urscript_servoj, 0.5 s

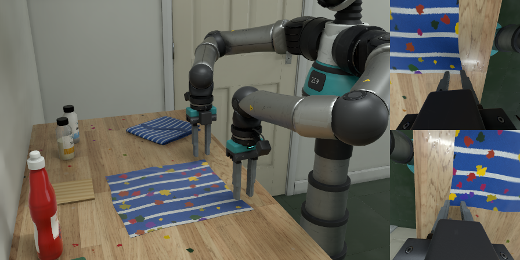R joints 76 53 -93 118 76 -81 -27, 342 -159 950, 0 2 -100, 100 5 0, 25. L joints 78 44 -95 121 76 -83 -4, 324 105 954, 0 0 -100, -99 -14 0, 25. Torso joints 330. Camera 685 864 1445, -28 -89 -37, -95 30 0
servoj([1.3283, 0.9247, -1.6201, 2.0642, 1.3349, -1.4153, -0.4662]) # right
rq_move(175) # right
servoj([1.3643, 0.7621, -1.6659, 2.1115, 1.3194, -1.4481, -0.0621]) # left
rq_move(175) # left
set_torso([0.330])

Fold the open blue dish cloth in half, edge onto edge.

servoj([1.2918, 0.9224, -1.6376, 2.0475, 1.2893, -1.3746, -0.4701]) # right
rq_move(173) # right
servoj([1.3403, 0.7504, -1.7022, 2.0865, 1.2805, -1.4091, -0.1393]) # left
rq_move(174) # left
